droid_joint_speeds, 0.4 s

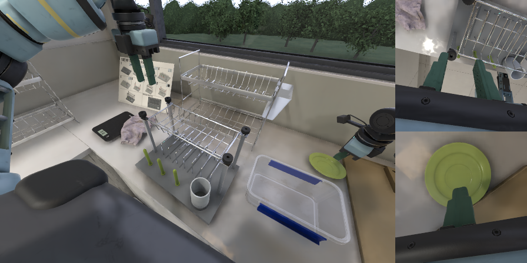R joints 107 32 -84 56 79 -80 -36, 685 -314 938, 20 -2 -98, 85 -49 19, 0. L joints 148 57 -98 93 111 -110 35, 463 359 1196, 0 0 -100, -7 -100 0, 38. Torso joints 437. Base. Head 26 43. Camera 171 37 1354, 65 33 -68, 45 -90 0

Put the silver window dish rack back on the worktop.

[-0.17, -0.09, 0.01, -0.21, -0.06, 0.17, -0.10, 1.00, 0.00, 0.00, 0.00, 0.00, 0.00, 0.00, 0.00, 0.65, 0.000, 0.000, 0.000, 0.000, 0.00, 0.00]
